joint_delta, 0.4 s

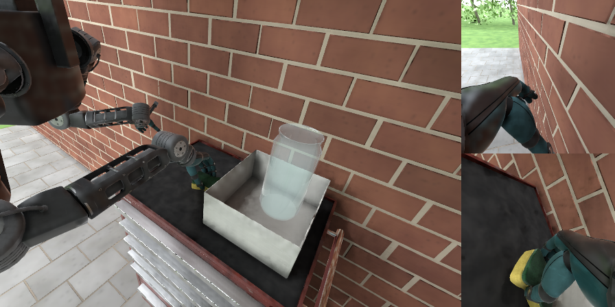R joints 37 53 -53 116 -129 52 153, 519 -153 62, 41 -14 -90, 30 96 -1, 41, tips 16 16 124, 21 72 125, 4 72 125, -13 70 122. L joints -31 -2 -13 134 125 114 -31, 249 331 0, 42 42 -81, 79 -60 10, 96, tips 15 12 123, 21 -106 124, 4 -106 125, -13 -107 122. Torso joints 482. Base. Camera 497 -724 544, 15 83 -54, 99 -11 10

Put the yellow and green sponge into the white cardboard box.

R549513515532545551515488t499502500i500498500m500497499r500496499 L500500500502499502498500 T499 B500500500
